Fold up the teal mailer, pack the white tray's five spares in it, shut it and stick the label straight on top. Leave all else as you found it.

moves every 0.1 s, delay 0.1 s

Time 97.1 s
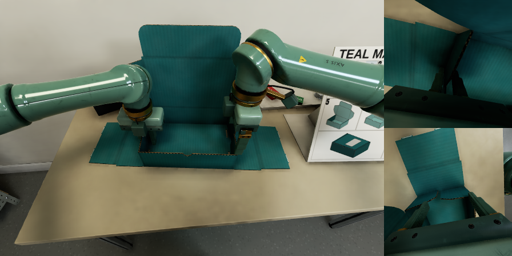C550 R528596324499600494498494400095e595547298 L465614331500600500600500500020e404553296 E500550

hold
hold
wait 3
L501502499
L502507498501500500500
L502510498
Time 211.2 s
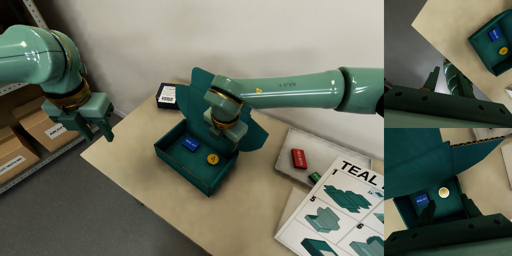C550 R525613331515598512567499425062e588544305 L441590317499600503600501499040e379531282 E500550

R524475478496517505500
R524476478496517505500
R524477477496517505500
R523476477496517505500
R526478482497517504500
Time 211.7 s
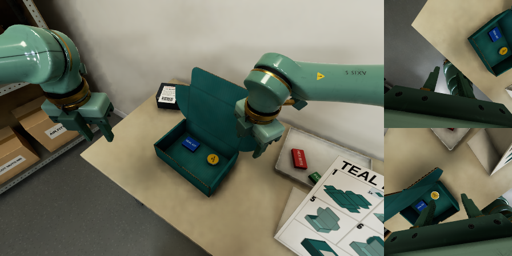C550 R539599319507600503540499408062e605540296 L441590317499600503600501499040e379531282 E500550

R532482490497517503500
R537489501497515503500
R540496513498512502500
R541501521499510500500
R540503524500509499500
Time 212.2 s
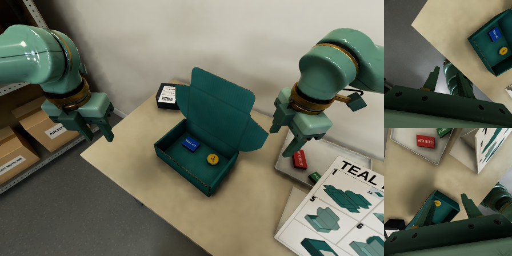C550 R556592318500600497513497401062e620538282 L441590317499600503600501499040e379531282 E500550

R538503524500508499500
R538503524500508500500
R540505520501508500500
R542509512501506499500
R542512501500504499500
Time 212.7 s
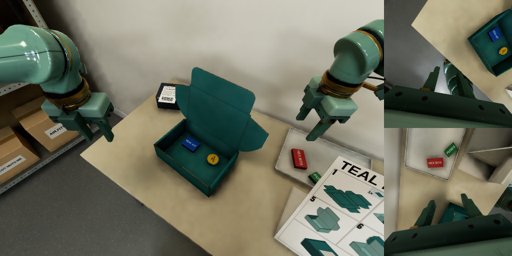C550 R578594330499600497497497400062e626538275 L441590317499600503600501499040e379531282 E500550

R540515490
R538518483
R537520480
R536520479
R536520480
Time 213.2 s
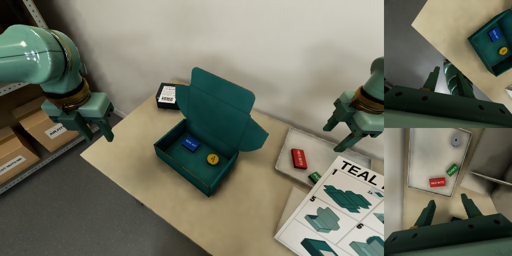C550 R600603325500600496493496400062e633540260 L441590317499600503600501499040e379531282 E500550

R537520481
R538519480
R539519479
R538519479
R536520480
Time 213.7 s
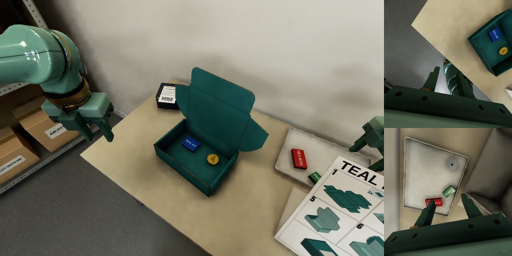C550 R621614314500600496493496400062e637541245 L441590317499600503600501499040e379531282 E500550

R534522481
R527527485
R516532491
R507531496
R502524498
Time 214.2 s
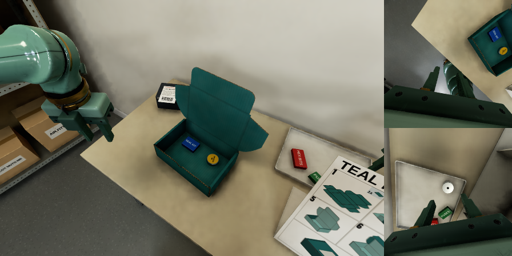C550 R637630306500600496494496400062e638542241 L441590317499600503600501499040e379531282 E500550

R500515499
R500506500
hold
hold
hold
hold
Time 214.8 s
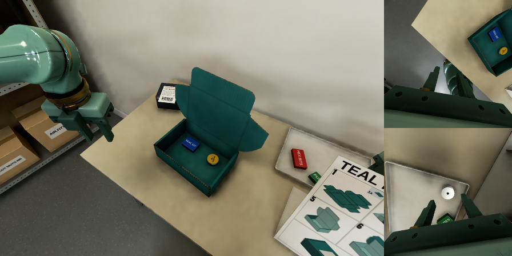C550 R637636305500600496493496400062e638544243 L441590317499600503600501499040e379531282 E500550

R501512499
R501526499
R500532500
R499529500
R499519499501500500500
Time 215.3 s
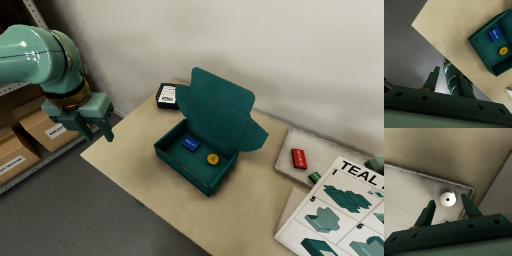C550 R637647305500600496493496400062e636547247 L441590317499600503600501499040e379531282 E500550

R499508499
hold
hold
hold
R501501500500501500473
R501502501
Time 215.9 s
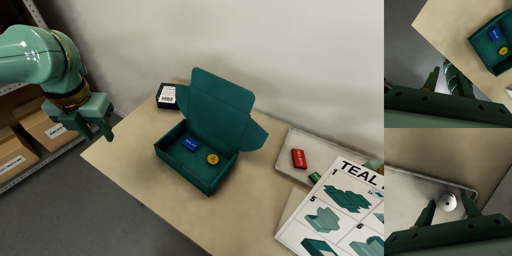C550 R637651305500600497493497400060e636549249 L441590317499600503600501499040e379531282 E500550

hold
hold
R501500500
R501500500500500500495
R500500500
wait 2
R500490500
